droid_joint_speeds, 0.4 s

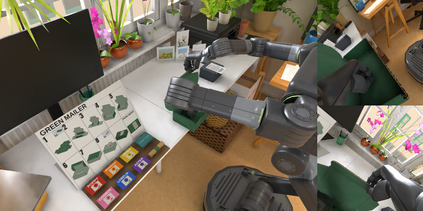R joints 74 22 -68 107 29 -93 68, 539 -35 972, 20 0 -98, 98 2 20, 0, tips 16 42 122, 22 54 124, 4 55 124, -13 55 122, -27 55 110. L joints 98 20 -136 85 -34 22 111, 454 46 749, 0 6 -100, 0 100 6, 0, tips 14 -56 117, 21 -48 122, 4 -52 122, -12 -59 121, -28 -61 109. Torso joints 270. Base. Camera 52 760 1609, 48 -54 -69, -76 -65 -2

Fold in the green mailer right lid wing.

[-0.20, 0.12, -0.31, 0.30, -0.92, 0.15, 0.34, 1.00, 0.000, 0.000, 0.000, 0.000, 0.000, 0.000, 0.000, 0.000, 0.000, 0.000, 0.000, 0.000, 0.000, 0.000, 0.000, 0.00, 0.00, 0.00, -0.01, 0.00, 0.00, 0.00, 0.92, 0.000, 0.000, 0.000, 0.000, 0.000, 0.000, 0.000, 0.000, 0.000, 0.000, 0.000, 0.000, 0.000, 0.000, 0.000, 0.000, 0.000, 0.000, 0.000]
